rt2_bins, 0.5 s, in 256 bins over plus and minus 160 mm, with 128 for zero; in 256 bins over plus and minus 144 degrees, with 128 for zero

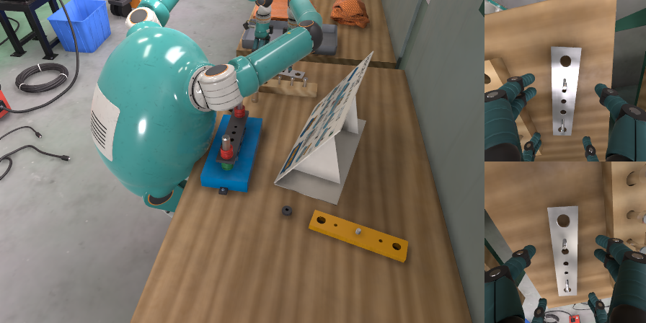R 581 6 69, -1 -1 -100, -87 -49 2, 90, tips 0 -54 146, 12 53 147, -12 53 147. L 518 122 68, 0 1 -100, 87 49 0, 90, tips 0 54 146, 12 -53 147, -12 -53 147. Base. Camera -353 -904 784, 42 57 -71, 80 -60 -1

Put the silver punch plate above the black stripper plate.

0 130 127 104 128 128 128 101 128 133 128 128 123 128 128 120 128 128 128 105 128 128 128 100 128 123 128 128 136 128 128 134 128 128 128 128
